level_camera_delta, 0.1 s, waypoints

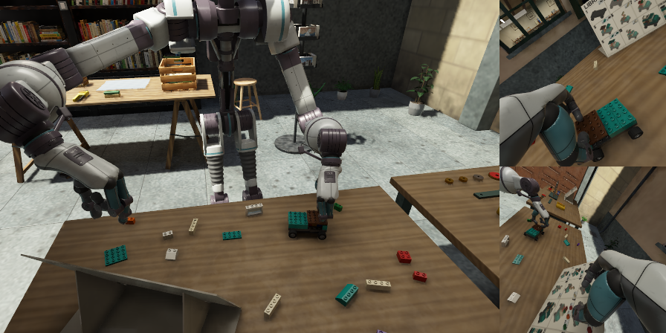R -303 405 483, 0 100 0, 96 0 -26, 26, tips 22 26 153, 22 90 155, 9 54 92. L 236 652 764, 0 100 0, 10 0 100, 14, tips 25 -32 134, 26 -79 135, 9 -54 93. Base. Camera 723, 0 52 86, 100 1 0

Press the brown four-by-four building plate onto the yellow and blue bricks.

R500501501500501500499t500500500i500500500m500500499 L500514500500500501491t499494500i501508500m500500500 B500500500
